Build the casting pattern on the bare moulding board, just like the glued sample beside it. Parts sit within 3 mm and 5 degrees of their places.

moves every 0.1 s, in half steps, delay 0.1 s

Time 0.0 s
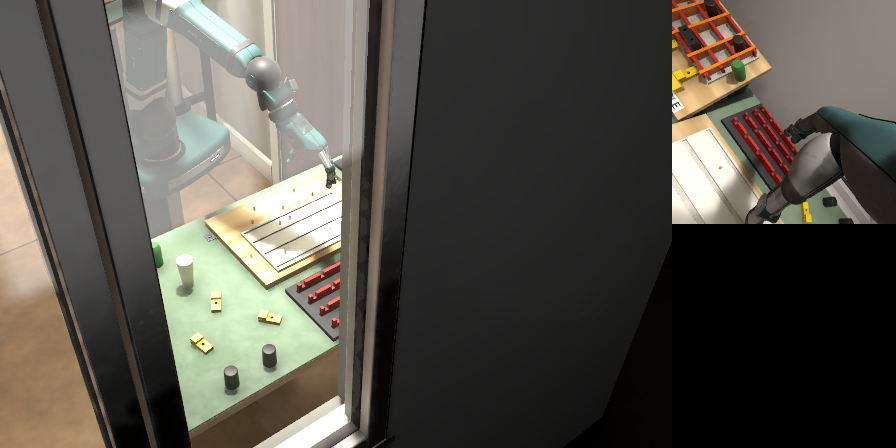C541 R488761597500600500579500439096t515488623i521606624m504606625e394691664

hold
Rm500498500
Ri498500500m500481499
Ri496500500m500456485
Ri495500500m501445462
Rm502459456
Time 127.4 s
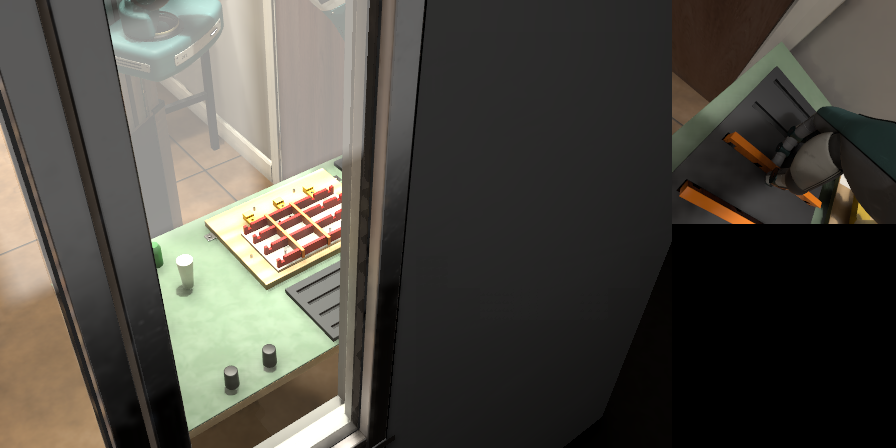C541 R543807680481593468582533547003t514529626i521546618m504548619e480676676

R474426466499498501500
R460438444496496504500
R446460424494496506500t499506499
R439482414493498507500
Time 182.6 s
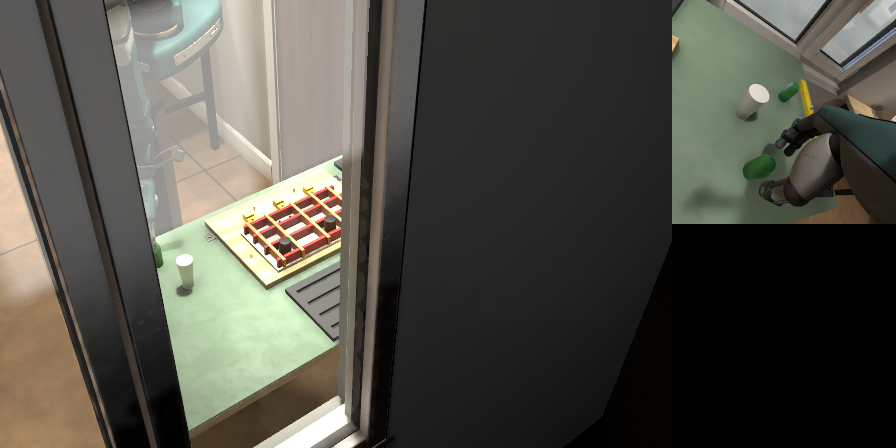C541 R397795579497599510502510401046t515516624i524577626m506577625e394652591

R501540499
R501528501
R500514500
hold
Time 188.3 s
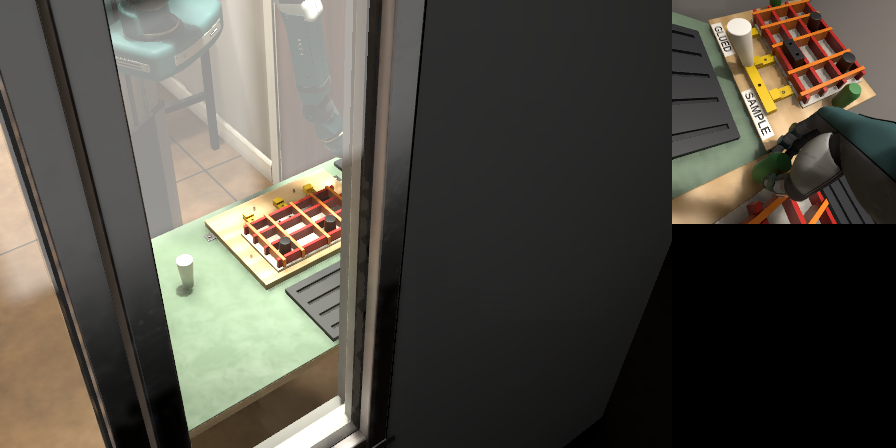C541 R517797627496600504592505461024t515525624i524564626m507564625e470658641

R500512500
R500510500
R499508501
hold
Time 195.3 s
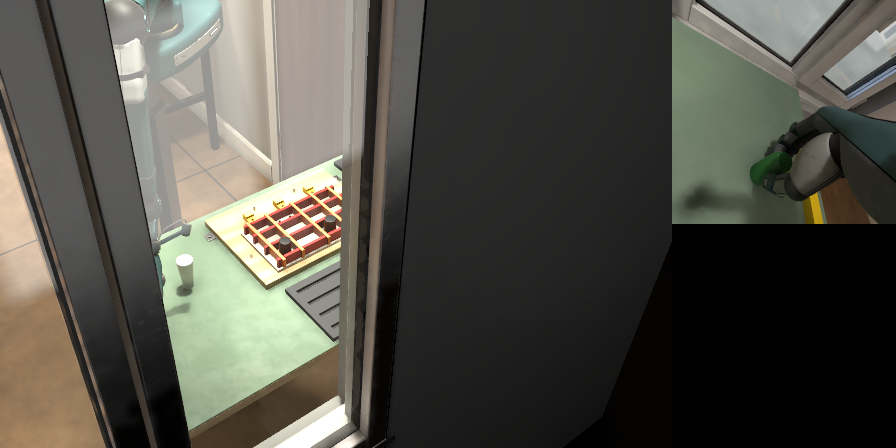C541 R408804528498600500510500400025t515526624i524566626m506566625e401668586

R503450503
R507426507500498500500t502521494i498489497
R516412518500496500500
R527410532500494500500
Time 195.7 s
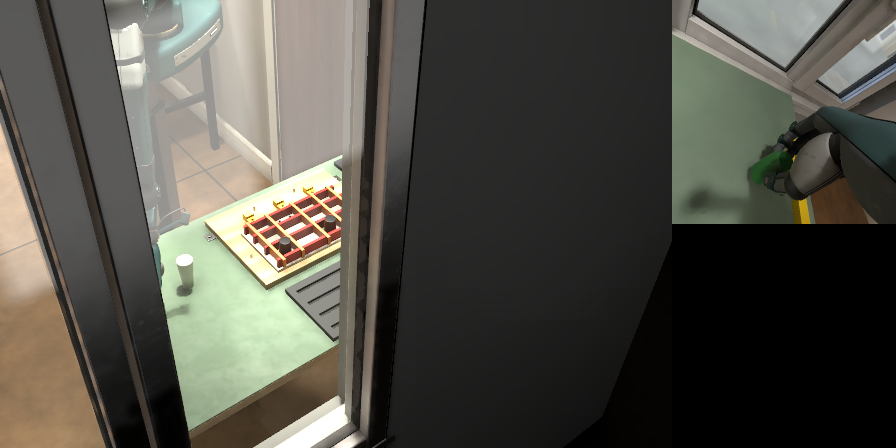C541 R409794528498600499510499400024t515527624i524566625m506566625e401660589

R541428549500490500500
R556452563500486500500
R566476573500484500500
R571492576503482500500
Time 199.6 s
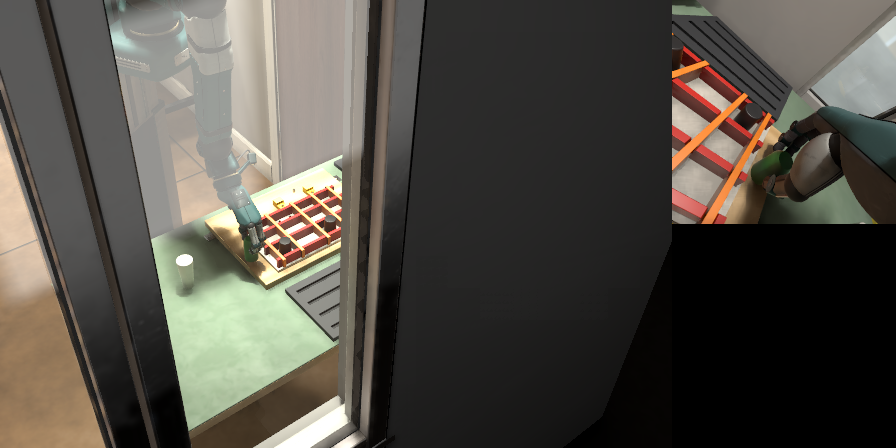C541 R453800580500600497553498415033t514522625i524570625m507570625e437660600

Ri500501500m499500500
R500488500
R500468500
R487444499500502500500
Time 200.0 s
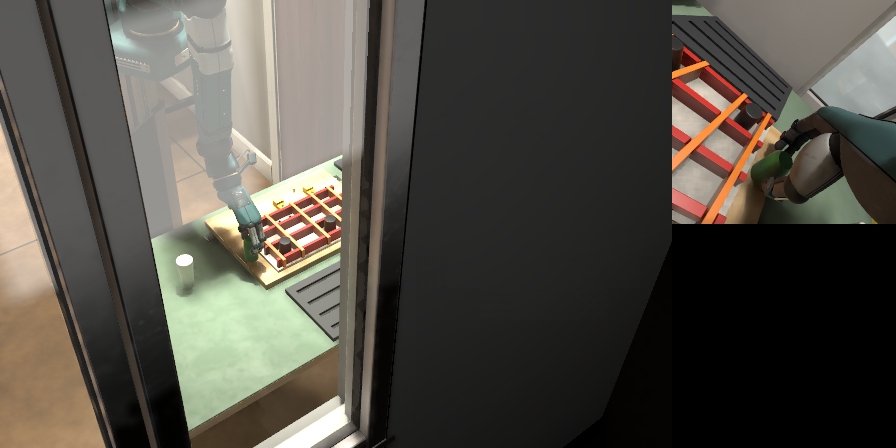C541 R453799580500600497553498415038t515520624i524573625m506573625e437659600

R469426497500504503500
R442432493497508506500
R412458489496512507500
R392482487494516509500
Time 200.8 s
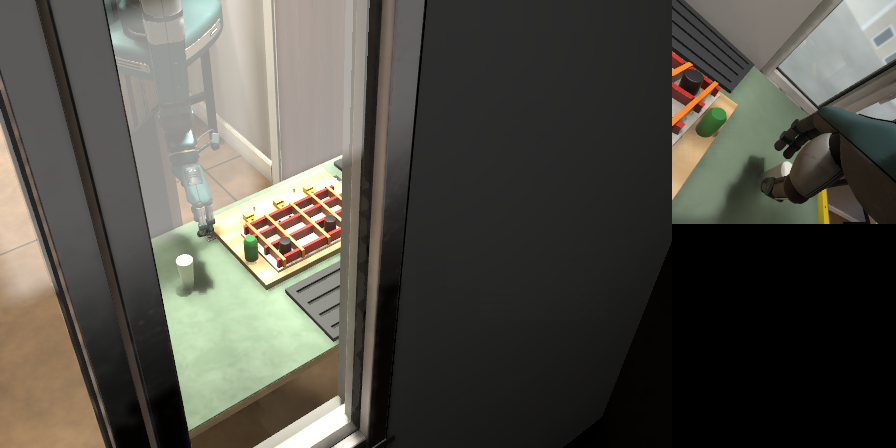C541 R424783576492599494539497408038t515520624i524573625m506573625e415643599

R383502485497520511500
R383502485497520511500
R383500485499520513500
R383502485500518511500
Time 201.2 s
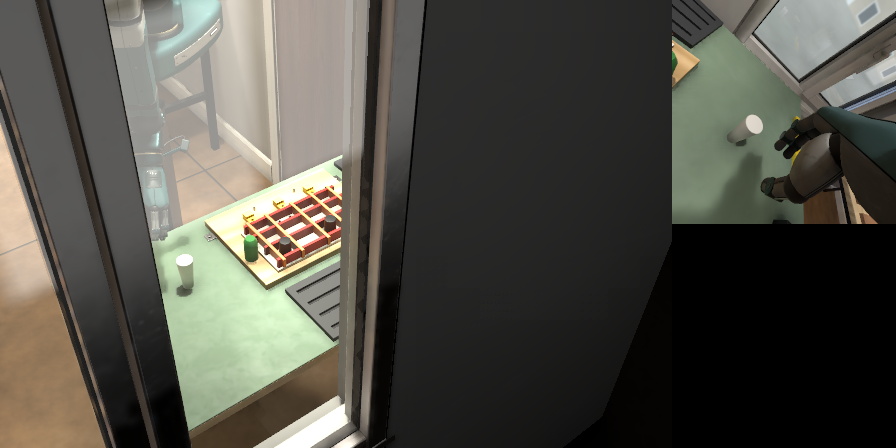C541 R397783573483598493524498403038t515520624i524573625m506573625e394643596

R381504484500518511500
R385516485500516511500
R394536488500514511500
R418554492500510508500
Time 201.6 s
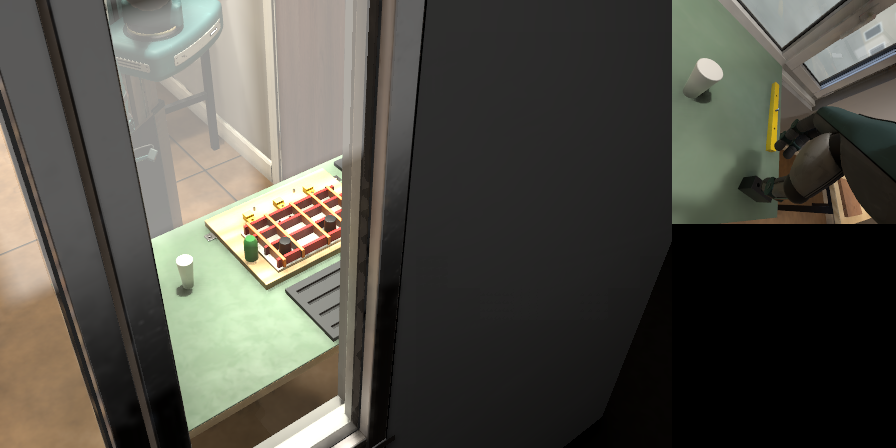C541 R374785569475597496512499401038t515520624i524573625m506573625e378647596

R452562495500506506500
R477550497
R492524500
hold
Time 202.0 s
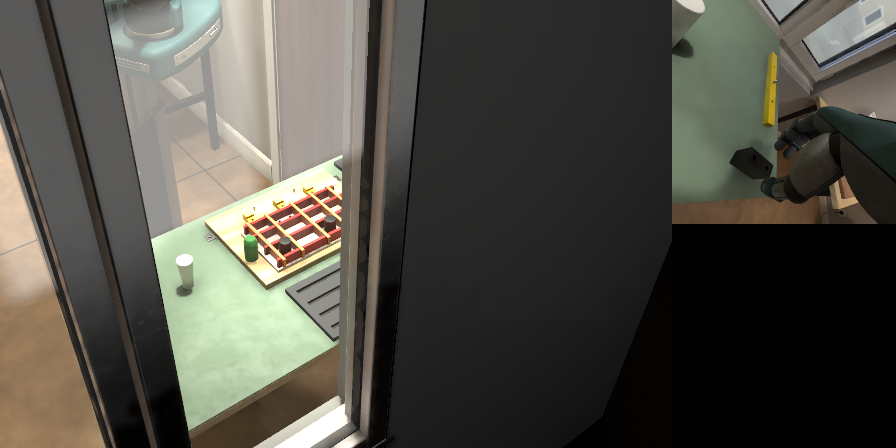C541 R365796568471596498508500400038t515520624i524573625m506573625e373656593

hold
hold
R500514492
R501526484
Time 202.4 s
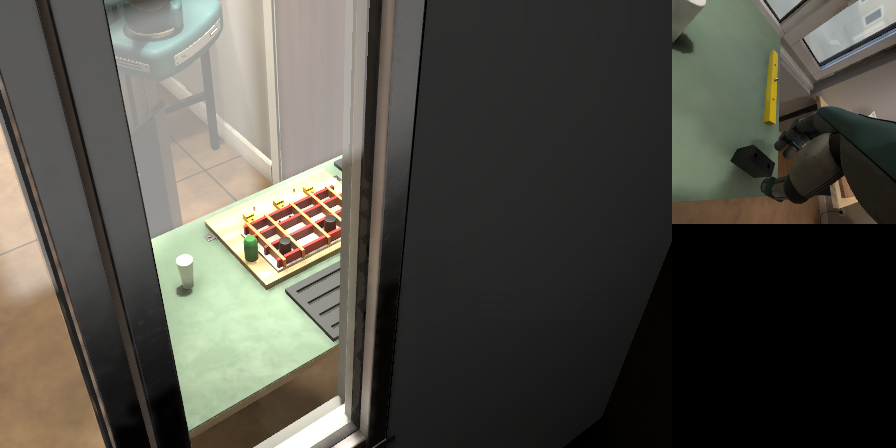C541 R365797568471596497508500400038t515520624i524573625m506573625e372658592

R501534484
R500536492
R500532497
R500522500
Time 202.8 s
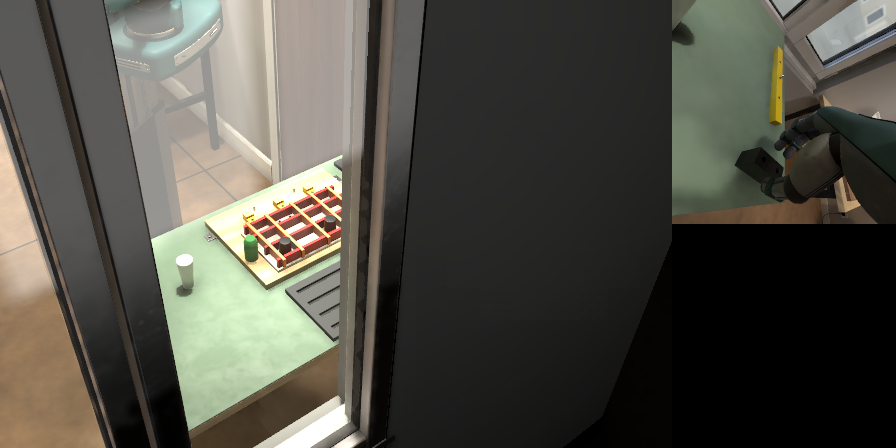C541 R365803565471596497508500400038t515520624i524573625m506573625e372663590

R501510499
hold
hold
hold
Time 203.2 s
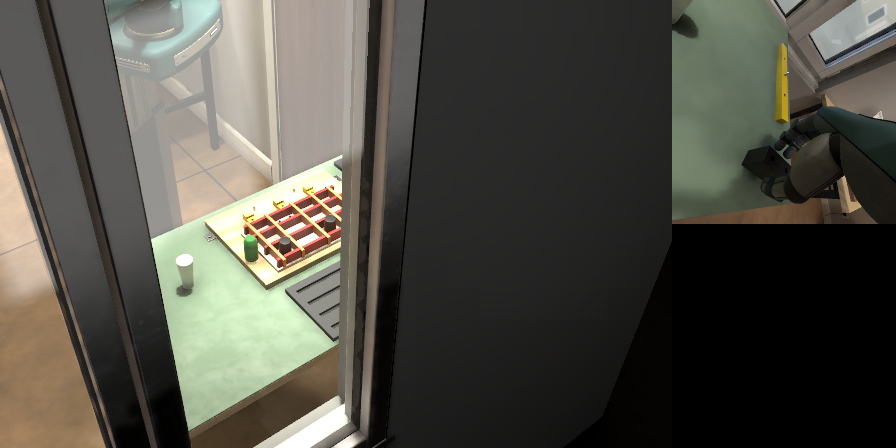C541 R365806565471596497508500400038t515520624i524573625m506573625e372666590

Rt500506500i500495500m500495500
hold
Rt500505500i500494500m500495500
Rt500505500i500494500m500495500
Rt500503499i499498499m500498499
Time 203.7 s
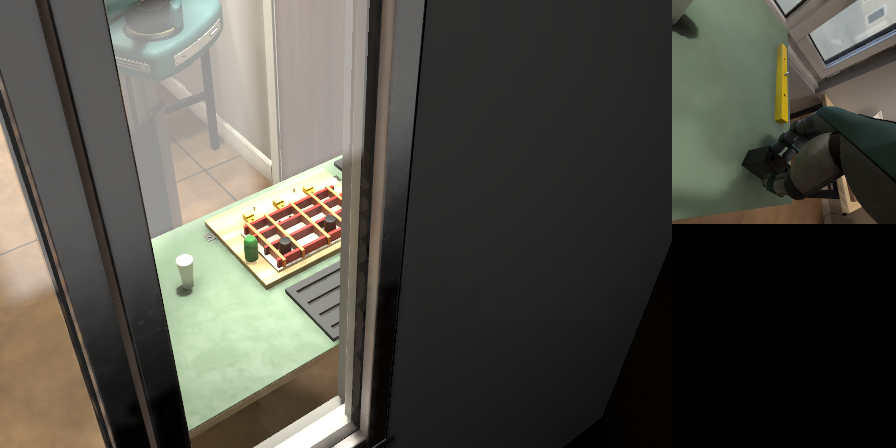C541 R365806565471596497508500400027t515526624i524568626m506568625e372666590

Rt501515496i499493498m500493497
Rt500503499i500498499m500498499
Rt500508498i499495499m500495499
Rt501516495i499491498m500491497
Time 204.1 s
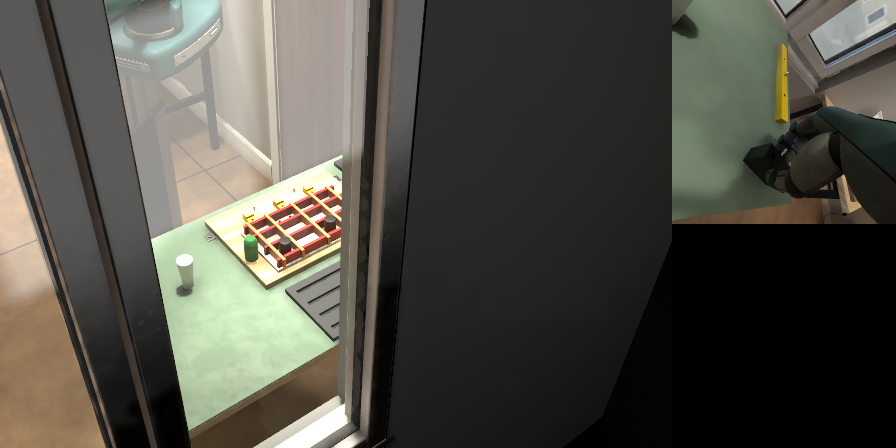C541 R365806565471596497508500400019t516530624i524564625m506565625e372666590

Rt502520493i498490497m500490496
Rt501518494i499491498m500491497
Rt501515495i499492498m499493497
R500500500501506496500t501513496i499493498m499493498
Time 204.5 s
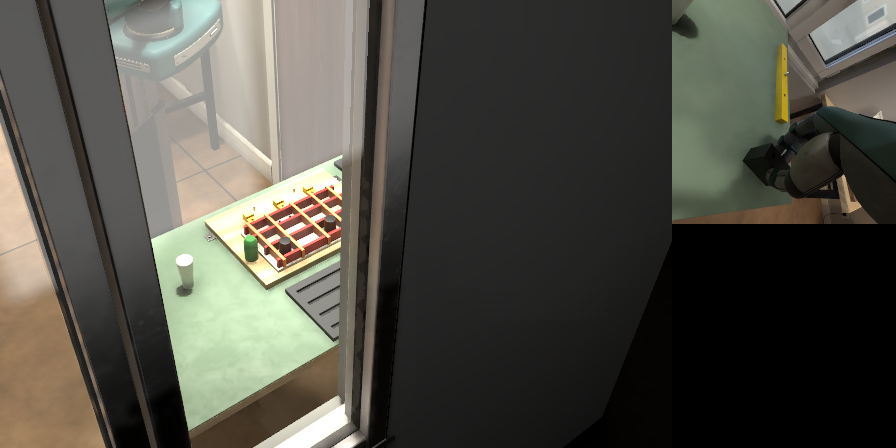C541 R365806565471596497508500400017t516531623i524563625m507564625e372666590

R497500500501514487500t500511497i499494498m500495498
R494500500500526480500t500508498i499495499m500496499
R494500500498538473500t500507498i500496499m500497499
R494502500497544469500t500506498i500497499
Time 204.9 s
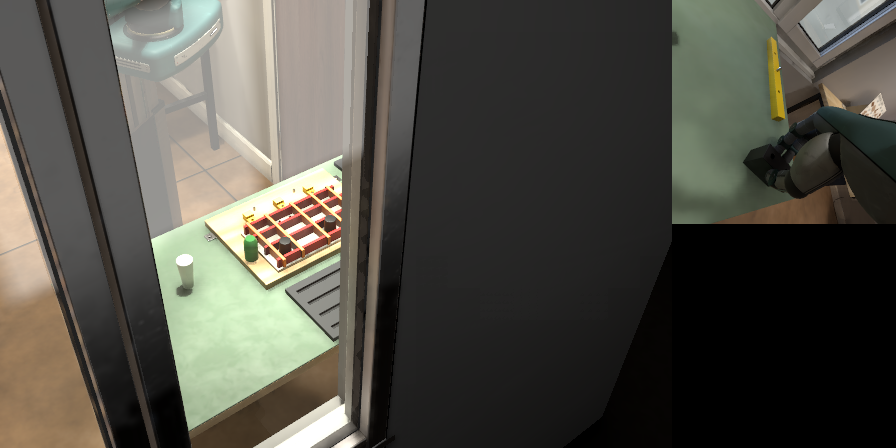C541 R365806565485599501490500400018t515531624i524563625m506564625e371665590

R493502501494546469500t501505499m500498499
R493500501490546470500t501504499i500498499
R494500503487546470500t501506499
R496502504487542473500t501508498i499497499m500497499
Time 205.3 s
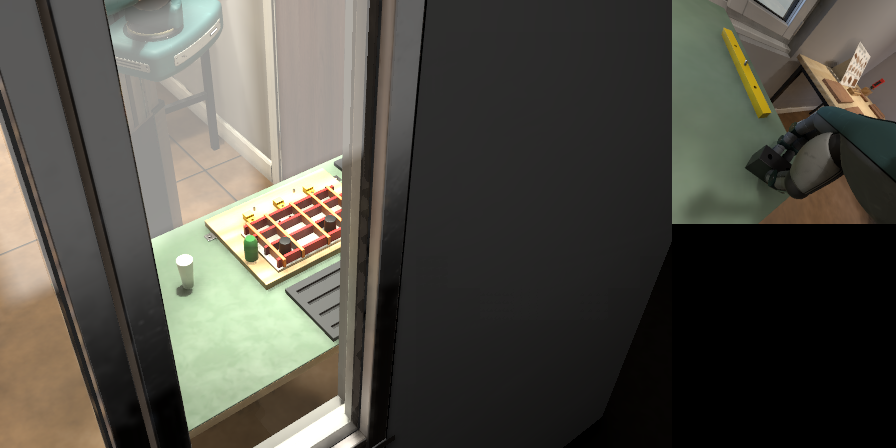C541 R364806565505600498461500408019t515530624i524563625m506564624e369665591

R496502504489532480500t501510498i499496499m500496499
R497500503493520487500i499495499
R499500501497510494500t501509498
Rt501508498
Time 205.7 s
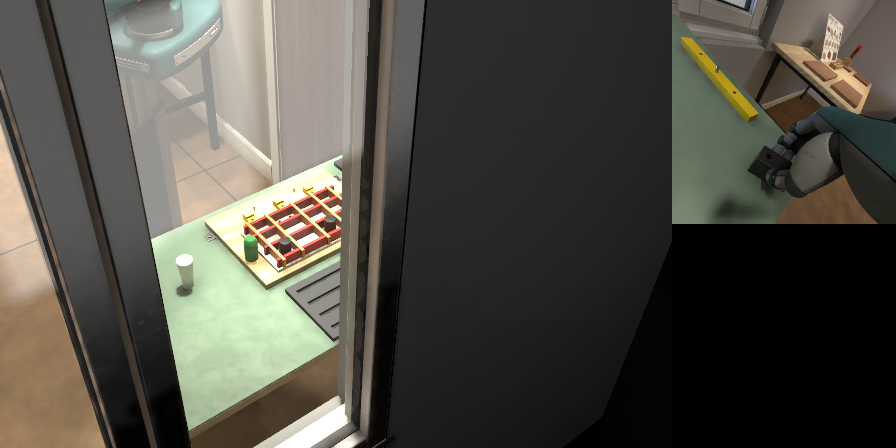C541 R364806566517598489443500418018t516531624i524563625m507564625e367667591

Rt501506498i499496499
Rt501505498m499497499
Rt501509498i499495499m499495499
Rt501513496i499493498m499494498
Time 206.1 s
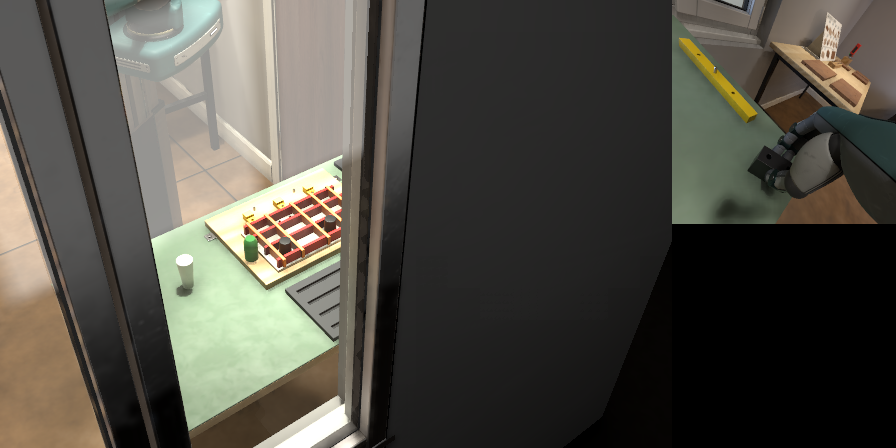C541 R364806566517598489443500418018t516530624i523563625m506564625e367667591

R500490500t501514496m500494498
R501470501i499492498m500494498
R513444504500496500500
R534424511500492500500
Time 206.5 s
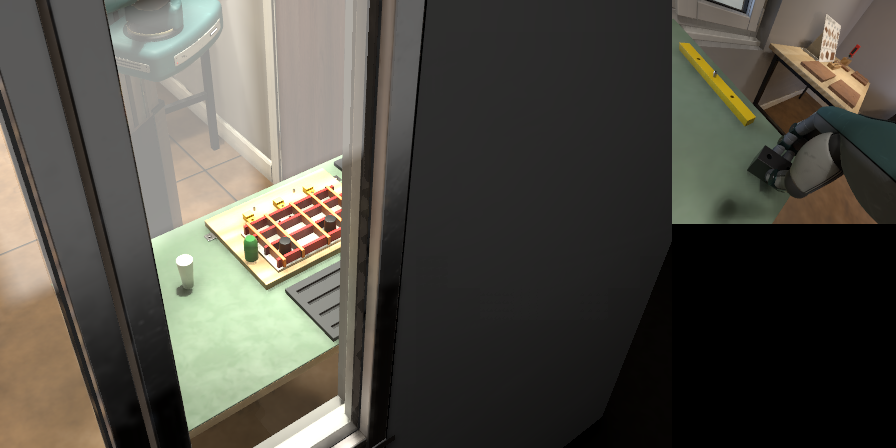C541 R364802566516598489443500418017t516531624i523563625m506563625e367664592

R560428522499486501500
R585450533499480501500
R602474539500474500500
R609490540500472500500
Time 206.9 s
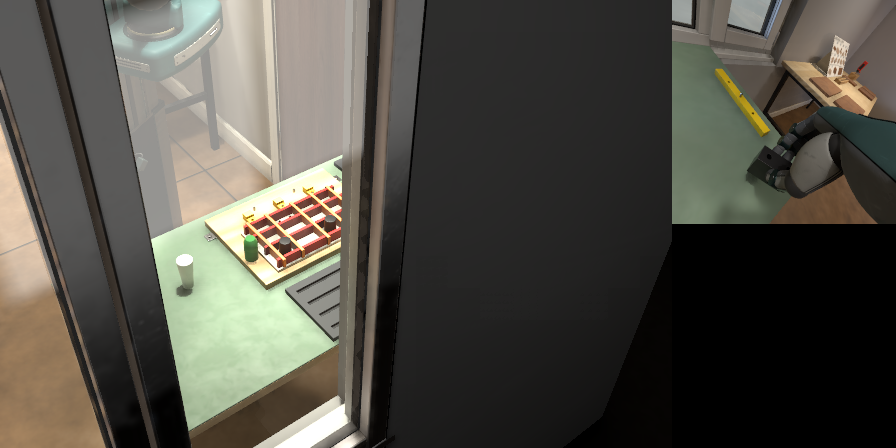C541 R380789573517598491456499410017t516531624i523563625m506563625e379650594

R611496539500468500500
R612498540500466500500
R613498542500466500500
R613498542499464499500
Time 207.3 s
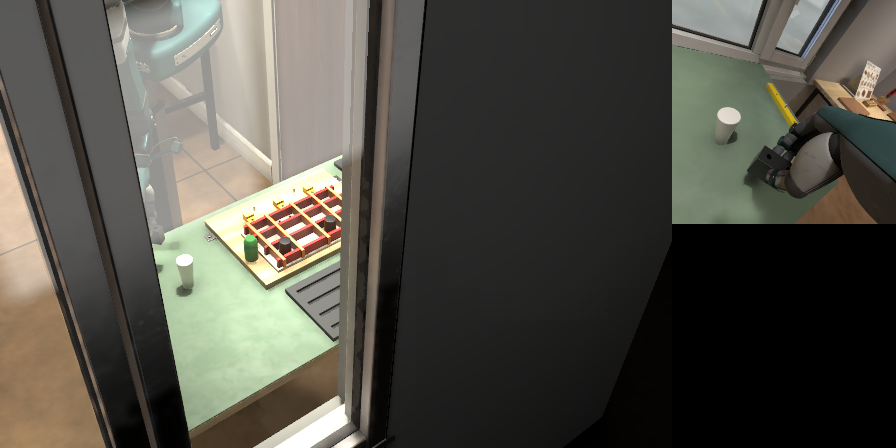C541 R400788581518598494475499403017t516531624i523563625m506563625e392651592

R612498540499462499500
R613498542500462500500
R613498542500460500500
R613498542500460500500
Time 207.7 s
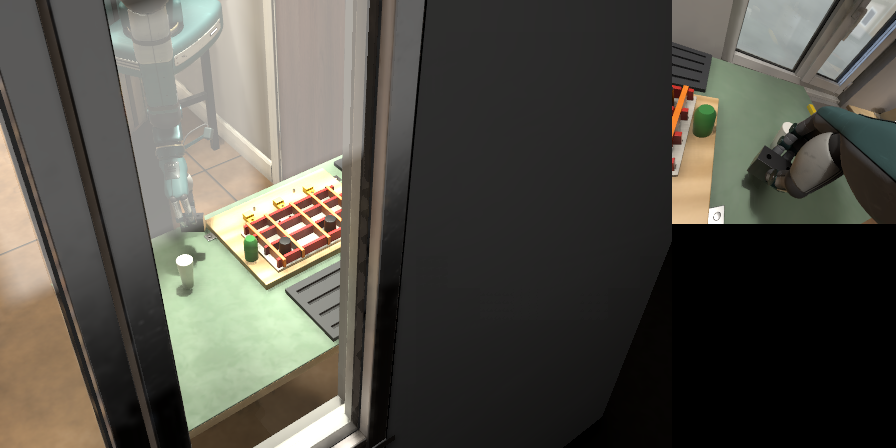C541 R422787590518598499502498400017t516531624i523563625m506563625e412652593

R612498543499460499500
R613498544499460499500
R613498544500460500500
R615498543501462499500
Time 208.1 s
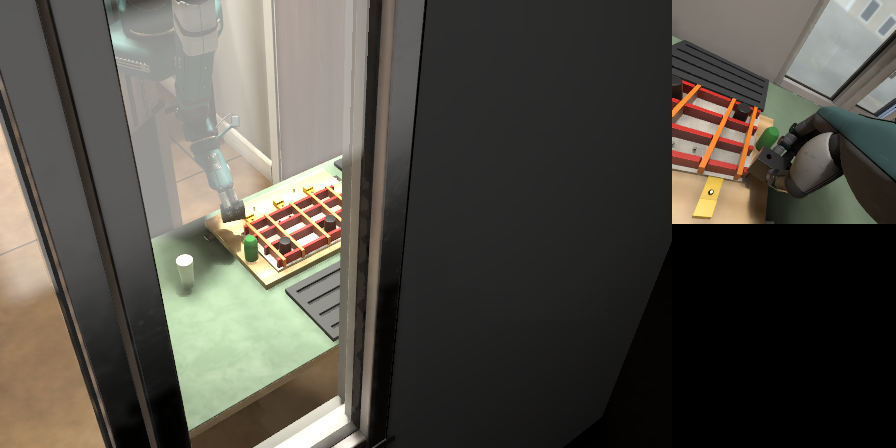C541 R445787599518598503531497405017t516531624i523563625m506563625e433652601

R615500543500464497500
R613508544499466499500
R589524538500472500500
R551544522
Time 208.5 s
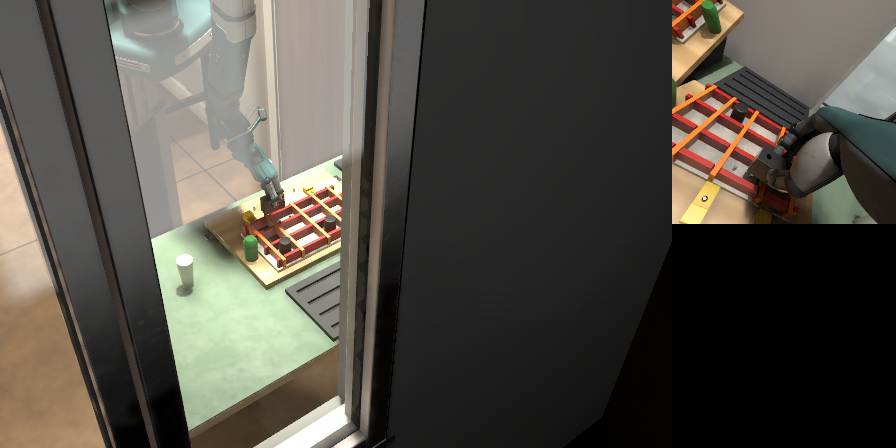C541 R468789608516598507556497417017t516531624i523563625m506563625e452651616

R520544508500496497500
R507524501
hold
hold
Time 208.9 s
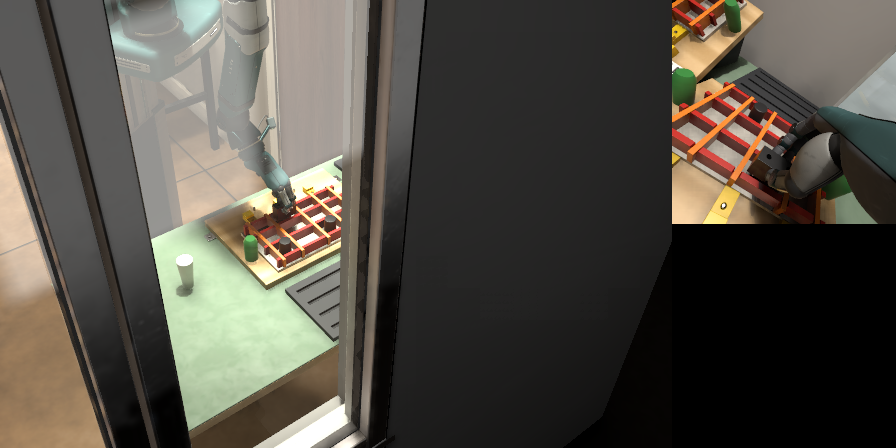C541 R471795609517598508557497418017t516531624i523563625m506563625e455658616

hold
hold
R500502497500498503500
R500504497
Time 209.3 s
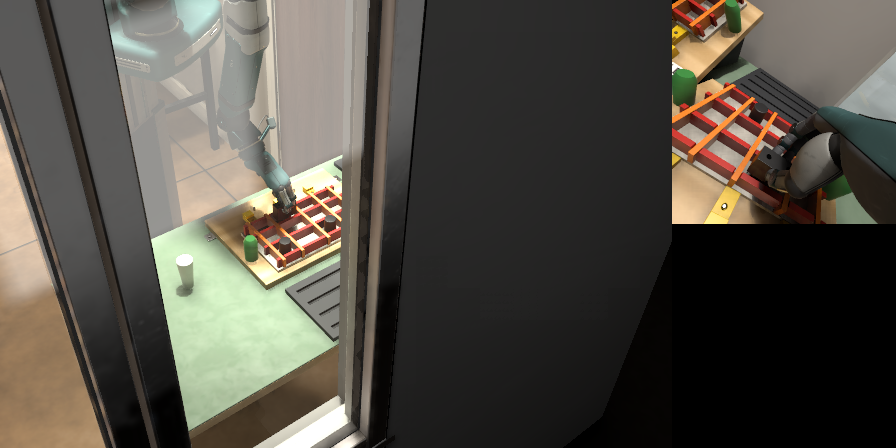C541 R471795609517598508557497418017t516531624i523563625m506563625e455658616

R500508500
R500510500
R500510500
R500508500
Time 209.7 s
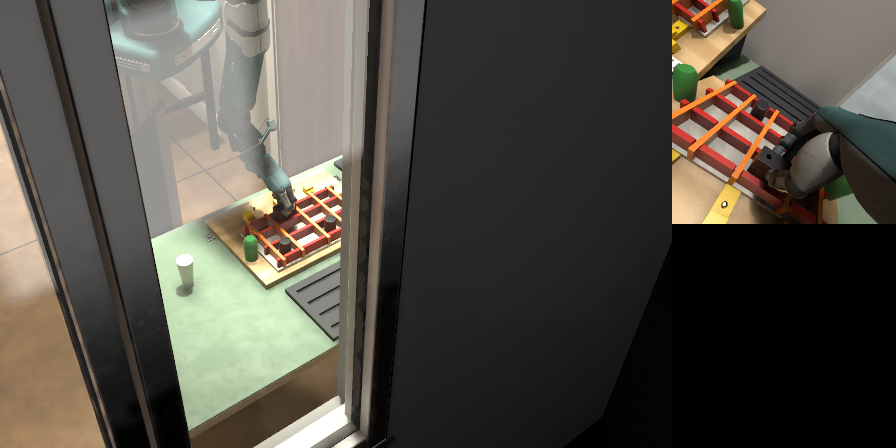C541 R471797609516598508558497419017t516531624i523563625m506563625e455659615

R500510500
R500512500
R500512500
R500508500
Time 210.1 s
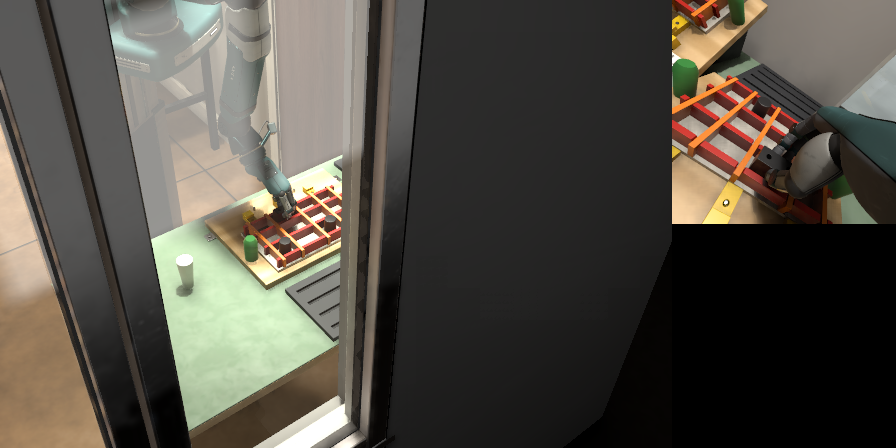C541 R471799609516598508558497419017t516531624i523563625m506563625e456662615

hold
hold
hold
Rt501507499i500496499m500497499
Rt499500500i500499500m500499500
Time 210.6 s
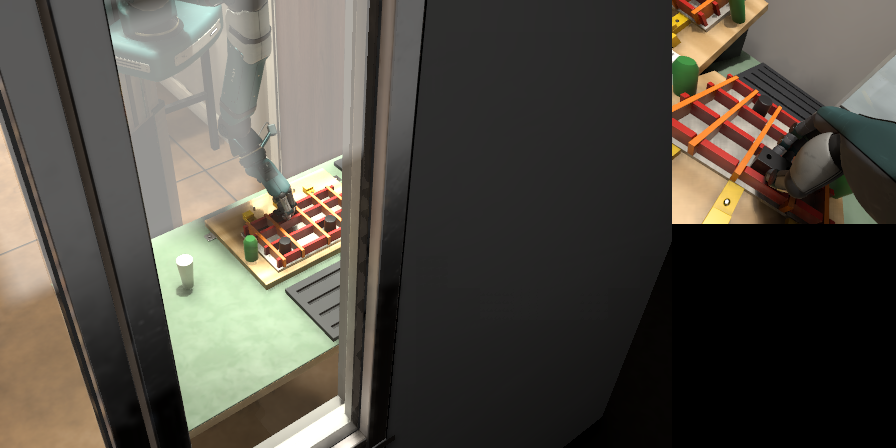C541 R471799609516598508558497419017t516530624i523563625m506563625e456662615

Rt500498500i500502500m500502500
Rt500496500i500504500m500504500
Rt500490500i500512500m500511500
Rt500490500
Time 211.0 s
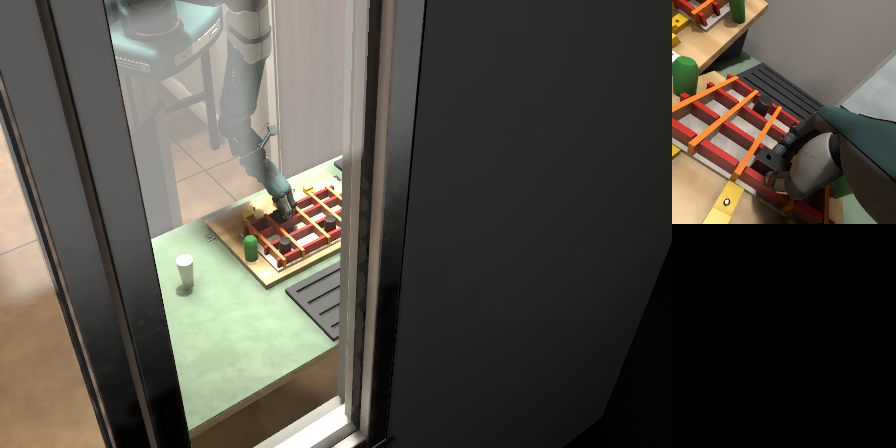C541 R471799609516598508558497419024t515527624i524566625m506566625e456662615

Rt500493500
hold
hold
hold
R500488500
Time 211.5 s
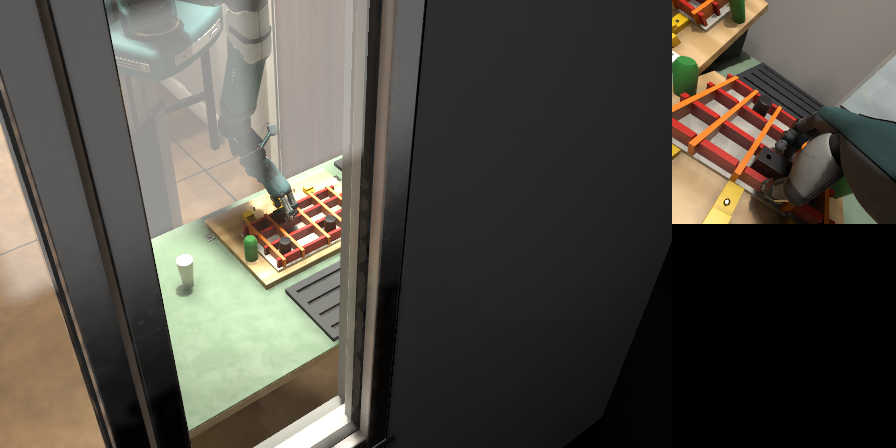C541 R471799609516598508558497419042t515518624i524575626m506575625e456662615

R500468500
R489448489500506500500
R470436465501516499500
R450446442501526499500
